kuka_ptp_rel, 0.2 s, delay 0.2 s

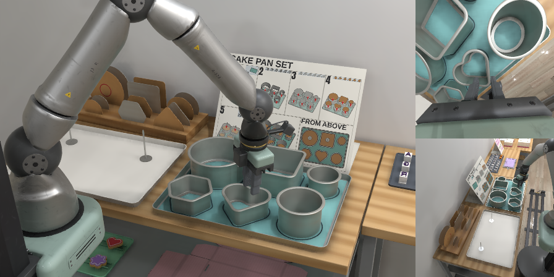R joints 49 33 -8 110 14 39 -24, 328 -386 952, 6 6 -100, -67 -74 -8, 26. Torso joints 588. Base. Camera -776 -733 1736, 81 33 -49, 37 -93 -3

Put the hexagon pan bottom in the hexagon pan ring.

PTP_REL {A1 -4.75, A2 -2.38, A3 0.32, A4 2.93, A5 -0.30, A6 -1.04, A7 5.02}
